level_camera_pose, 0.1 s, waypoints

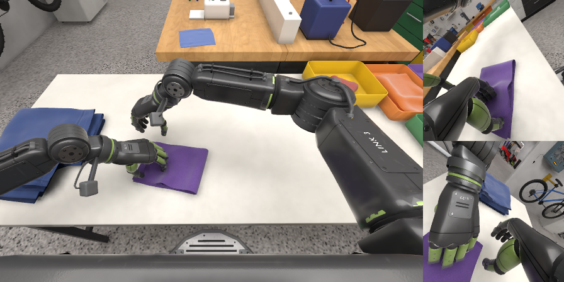R -180 432 341, -4 100 1, -98 -4 22, 52, tips 15 13 124, 21 80 125, 4 80 125, -13 80 121, -28 83 109. L -177 491 233, 4 100 2, -92 5 -39, 47, tips 15 -14 124, 21 -76 125, 4 -76 126, -13 -77 122, -27 -79 109. Base. Head 0 55. Camera 510, 0 82 57, 100 0 0
R455608335496600501402496522052t500500500i500500500m500500500r500500500l500500500 L456623308504600502408505461047t500500500i500500500m500500500r500500500l500500500 B500500500 E500500

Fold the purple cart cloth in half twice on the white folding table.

R455608335496600501402496521051i500500499 L456623308503600501408504461049t500502500i500499500 E498500
